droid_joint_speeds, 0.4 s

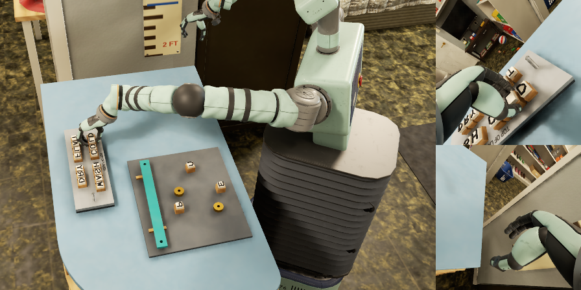R joints 92 70 -70 118 89 -90 101, 542 -172 163, 0 1 -100, 100 0 0, 47, tips 12 10 104, 17 70 105, 4 69 105. L joints 105 51 -120 66 92 -53 98, 700 322 40, -1 0 -100, -84 -54 0, 21, tips 12 -23 104, 18 -56 105, 3 -57 105. Torso joints 183. Base. Camera 41 1379 1308, 16 -67 -72, -95 -31 8

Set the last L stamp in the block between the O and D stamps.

[0.00, 0.00, 0.00, 0.00, 0.00, 0.00, 0.00, 0.42, 0.000, 0.000, 0.000, 0.000, 0.000, 0.000, 0.000, 0.000, 0.000, -0.02, -0.01, 0.00, -0.02, -0.01, 0.01, 0.00, 0.93, 0.000, 0.000, 0.000, 0.000, 0.000, 0.000, 0.000, 0.000, 0.000, 0.000, 0.000, 0.000, 0.000]
